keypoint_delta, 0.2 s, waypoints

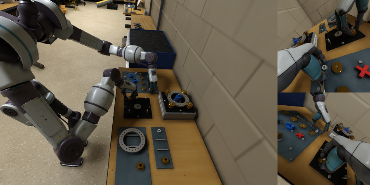R -13 706 734, 1 100 1, 98 -1 19, 17, tips 22 38 153, 33 76 154, 8 75 154. L 159 726 875, 0 100 0, -31 0 95, 39, tips 21 -29 153, 34 -87 155, 9 -88 155. Base. Camera 1554, 6 66 75, 100 -8 0

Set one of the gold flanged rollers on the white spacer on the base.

R500500500514500503486500497t499500500i500499500m500499500 L500500500502500493497499508t500496500i500505500m500506499 B500500500
